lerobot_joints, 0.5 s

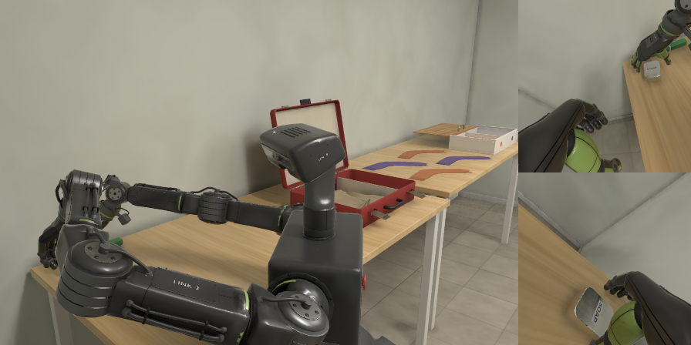R joints 90 16 -70 27 87 -62 -47, 738 -208 51, 19 -18 -97, 66 75 -1, 92, tips 15 -7 124, 21 100 125, 4 100 125, -13 101 122, -28 99 105. L joints 115 23 -94 78 90 -73 50, 578 46 181, -7 -9 -99, -98 17 6, 56, tips 15 -11 124, 21 -82 125, 4 -82 125, -13 -83 121, -28 -85 109. Torso joints 222. Base. Camera -52 804 628, 23 -94 -26, -97 -23 -2
{"right_j1.pos": 90.2, "right_j2.pos": 16.1, "right_j3.pos": -70.5, "right_j4.pos": 26.6, "right_j5.pos": 86.8, "right_j6.pos": -61.9, "right_j7.pos": -47.0, "right_grip.pos": 96, "right_thumb_x.pos": 14.8, "right_thumb_y.pos": -6.8, "right_thumb_z.pos": 124.2, "right_index_x.pos": 21.0, "right_index_y.pos": 100.1, "right_index_z.pos": 125.4, "right_middle_x.pos": 4.1, "right_middle_y.pos": 100.1, "right_middle_z.pos": 125.2, "right_ring_x.pos": -12.6, "right_ring_y.pos": 101.1, "right_ring_z.pos": 121.7, "right_little_x.pos": -27.7, "right_little_y.pos": 98.8, "right_little_z.pos": 105.2, "left_j1.pos": 114.6, "left_j2.pos": 23.0, "left_j3.pos": -94.3, "left_j4.pos": 78.4, "left_j5.pos": 89.6, "left_j6.pos": -73.0, "left_j7.pos": 50.2, "left_grip.pos": 59, "left_thumb_x.pos": 15.0, "left_thumb_y.pos": -11.2, "left_thumb_z.pos": 124.3, "left_index_x.pos": 20.8, "left_index_y.pos": -82.4, "left_index_z.pos": 125.1, "left_middle_x.pos": 4.0, "left_middle_y.pos": -82.2, "left_middle_z.pos": 124.9, "left_ring_x.pos": -12.7, "left_ring_y.pos": -82.7, "left_ring_z.pos": 121.3, "left_little_x.pos": -27.8, "left_little_y.pos": -84.6, "left_little_z.pos": 109.2, "t1.pos": 221.7, "forward.pos": 0.0, "left.pos": 0.0, "turn_left.pos": 0.0}

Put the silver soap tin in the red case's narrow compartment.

{"right_j1.pos": 87.3, "right_j2.pos": 16.7, "right_j3.pos": -70.0, "right_j4.pos": 27.8, "right_j5.pos": 86.1, "right_j6.pos": -59.6, "right_j7.pos": -47.2, "right_grip.pos": 95, "right_thumb_x.pos": 14.9, "right_thumb_y.pos": -6.7, "right_thumb_z.pos": 124.2, "right_index_x.pos": 20.9, "right_index_y.pos": 99.7, "right_index_z.pos": 125.0, "right_middle_x.pos": 4.2, "right_middle_y.pos": 100.8, "right_middle_z.pos": 125.1, "right_ring_x.pos": -12.6, "right_ring_y.pos": 100.5, "right_ring_z.pos": 121.4, "right_little_x.pos": -28.2, "right_little_y.pos": 100.6, "right_little_z.pos": 104.3, "left_j1.pos": 114.7, "left_j2.pos": 23.0, "left_j3.pos": -94.3, "left_j4.pos": 78.4, "left_j5.pos": 89.6, "left_j6.pos": -73.0, "left_j7.pos": 50.3, "left_grip.pos": 58, "left_thumb_x.pos": 14.9, "left_thumb_y.pos": -10.6, "left_thumb_z.pos": 124.4, "left_index_x.pos": 20.8, "left_index_y.pos": -82.3, "left_index_z.pos": 125.1, "left_middle_x.pos": 4.2, "left_middle_y.pos": -82.0, "left_middle_z.pos": 125.1, "left_ring_x.pos": -12.8, "left_ring_y.pos": -82.7, "left_ring_z.pos": 121.3, "left_little_x.pos": -27.8, "left_little_y.pos": -84.7, "left_little_z.pos": 109.2, "t1.pos": 221.7, "forward.pos": 0.0, "left.pos": 0.2, "turn_left.pos": 0.0}
